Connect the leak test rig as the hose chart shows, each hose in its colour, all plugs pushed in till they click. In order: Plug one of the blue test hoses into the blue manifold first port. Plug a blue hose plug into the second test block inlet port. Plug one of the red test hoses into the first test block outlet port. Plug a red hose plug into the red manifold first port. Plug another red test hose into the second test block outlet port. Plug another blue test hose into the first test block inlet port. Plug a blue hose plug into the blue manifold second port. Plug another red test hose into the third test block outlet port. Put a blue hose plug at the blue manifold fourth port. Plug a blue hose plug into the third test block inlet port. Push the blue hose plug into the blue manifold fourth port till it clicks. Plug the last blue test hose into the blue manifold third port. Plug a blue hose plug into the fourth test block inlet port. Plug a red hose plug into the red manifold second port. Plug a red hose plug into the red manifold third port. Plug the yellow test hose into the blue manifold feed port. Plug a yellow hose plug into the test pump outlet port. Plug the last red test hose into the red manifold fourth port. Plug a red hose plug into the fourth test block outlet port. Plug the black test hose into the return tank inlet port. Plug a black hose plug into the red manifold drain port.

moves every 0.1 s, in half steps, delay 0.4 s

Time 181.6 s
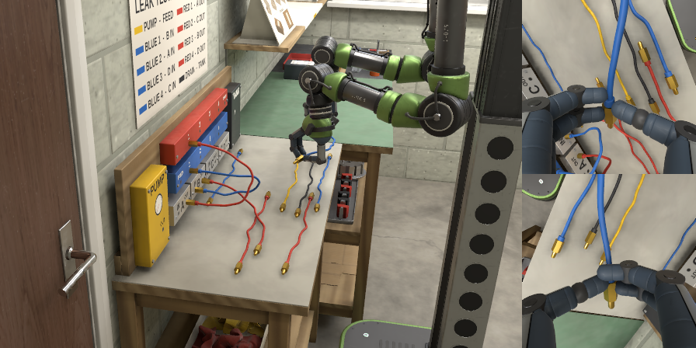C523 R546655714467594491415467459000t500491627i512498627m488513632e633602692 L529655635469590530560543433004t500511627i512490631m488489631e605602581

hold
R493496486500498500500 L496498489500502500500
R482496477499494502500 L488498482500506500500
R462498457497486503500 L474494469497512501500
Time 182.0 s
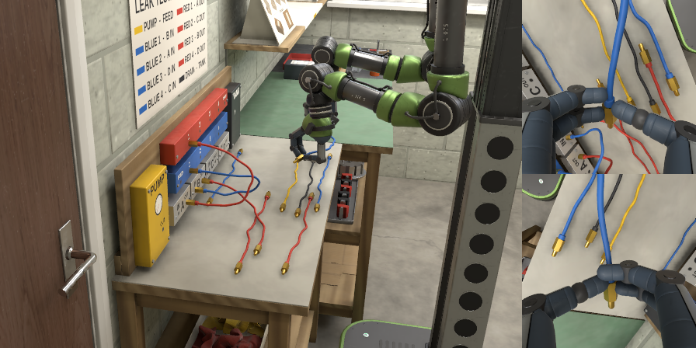C523 R546656715467594490415466460000t500491627i512498627m488513632e633602692 L529655637469590530560543433004t500511627i512490631m488489631e605602581

R442502438494478504500 L462488457497518501500
R424506414491472505500 L448480445495524502500
R410506397489468506500 L441474435493528501500
R405506387489464506500 L437470429491528500500t500492496i500510494m500509495
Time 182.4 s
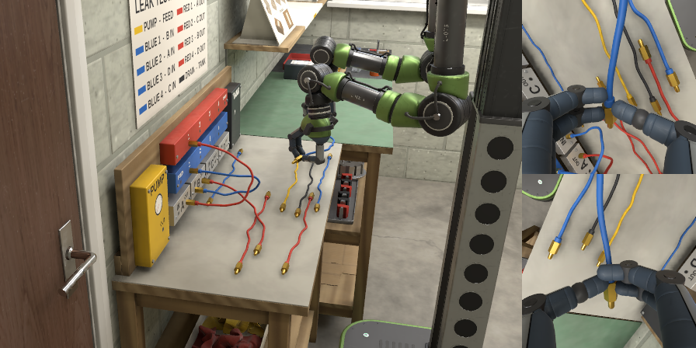C523 R544655713467594489416466458000t500491627i512498627m488513632e632602692 L528655635470590531559543431004t500511627i512490631m488489631e605602581

R404504384487464505500 L437470425491528500500t500491495i500511493m500510494
R402502383487462505500 L438472423491530500500t500489494i500512493m500511493
R402500385487462505500 L438478423490530502500
R403500388488462503500 L435484424490532502500
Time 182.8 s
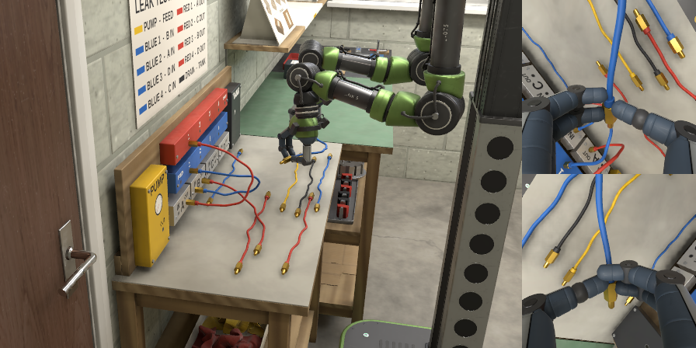C523 R531656698467592479425461446000t500491627i512498627m488513632e623603695 L519652625474591532548541422004t500511627i512490631m488489631e603603584

R403502388488462503500 L432494425491532505500
R402504390488462503500 L425506426491532505500
R401504391486464503500 L417518429491534505500
R401500396487464501500 L409536434491536505500
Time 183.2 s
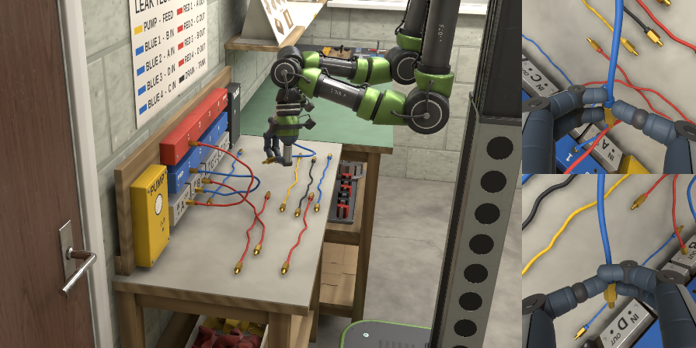C523 R513657677471590466439456434000t500491627i512498627m488513632e607602694 L508648612480593532533537413004t500511627i512491631m488489631e596603587

R404494399488466502500 L402556440491540507500
R413494405488468502500 L400574450491542507500
R425494413490472502500 L400586459490544509500
R442496429491476500500 L406592470492544509500
